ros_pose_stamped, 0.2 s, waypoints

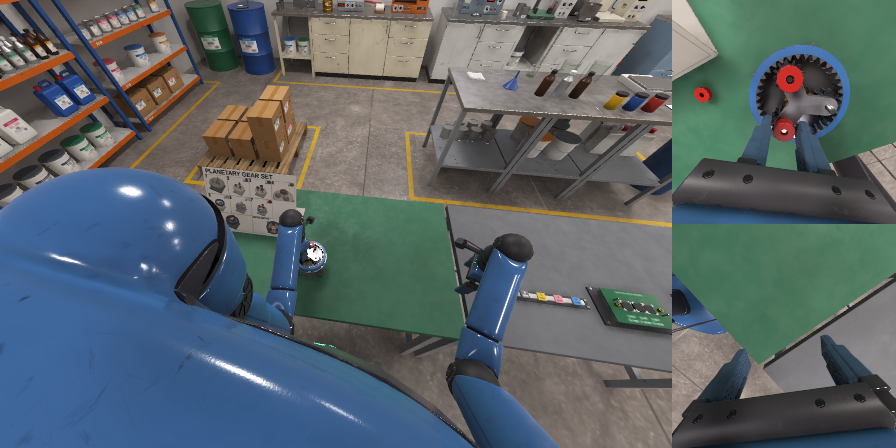R 561 -170 210, 6 6 -100, 100 -2 6, 94. L 382 385 109, 0 0 -100, -20 -98 0, 34. Base. Camera 93 39 907, 50 31 -81, 53 -85 0
right_pose: {position: {x: 0.5609, y: -0.1700, z: 0.2096}, orientation: {x: 0.714, y: 0.699, z: 0.042, w: 0.000}}
right_gripper: {position: 0.0940}
left_pose: {position: {x: 0.3822, y: 0.3848, z: 0.1090}, orientation: {x: 0.995, y: -0.100, z: -0.002, w: 0.002}}
left_gripper: {position: 0.0340}
base: {forward: 0.0000, left: 0.0000, turn_left: 0.000}

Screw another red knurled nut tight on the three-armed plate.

left_pose: {position: {x: 0.3824, y: 0.3849, z: 0.1098}, orientation: {x: 0.998, y: 0.061, z: -0.002, w: 0.002}}
base: {forward: 0.0001, left: 0.0000, turn_left: 0.000}
